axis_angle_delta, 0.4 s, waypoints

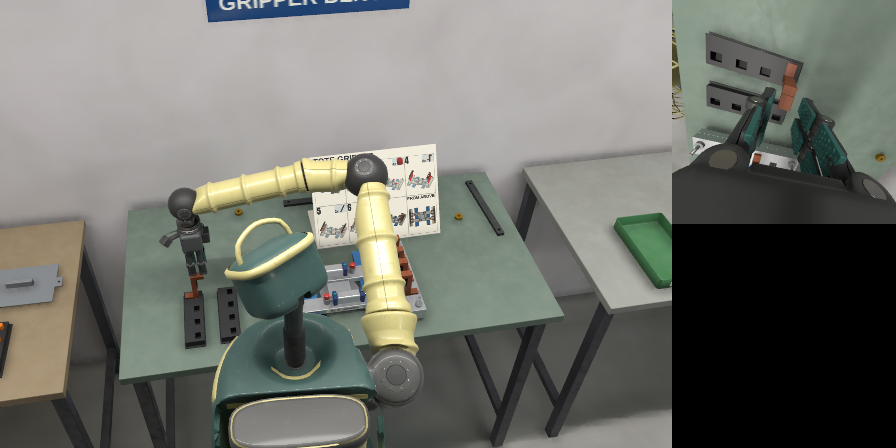R 559 262 160, 0 -2 -100, 100 9 0, 32. Base. Camera -804 12 1568, 73 -8 -68, -9 -100 2

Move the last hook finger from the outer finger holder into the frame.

position: 0.0 1.8 -1.5; rotation: 0.87 -0.50 0.02 0.7
base: 0.0 0.0 0.0
